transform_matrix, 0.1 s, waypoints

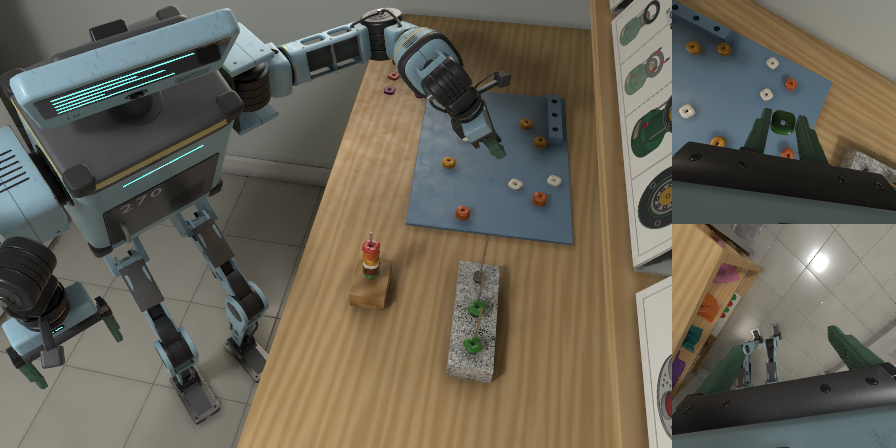R 431 -291 243, 0 0 -100, 0 -100 0, 110. L 486 583 177, 33 47 -82, 81 -58 0, 33. Base. Camera 1048 -246 1055, -53 38 -76, 62 78 -4
right matrix: 1.000 0.000 0.001 0.431 0.000 -1.000 -0.001 -0.291 0.001 0.001 -1.000 0.243; gripper: 0.110
left matrix: 0.478 0.814 0.331 0.486 0.665 -0.581 0.469 0.583 0.574 -0.004 -0.819 0.177; gripper: 0.033
base: 0.000 0.000 0.000

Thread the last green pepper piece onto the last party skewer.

right matrix: 1.000 0.000 0.001 0.431 0.000 -1.000 0.000 -0.291 0.001 0.000 -1.000 0.243
left matrix: 0.581 0.706 0.405 0.527 0.578 -0.708 0.405 0.520 0.573 -0.002 -0.820 0.188; gripper: 0.024
base: 0.000 0.000 -0.001
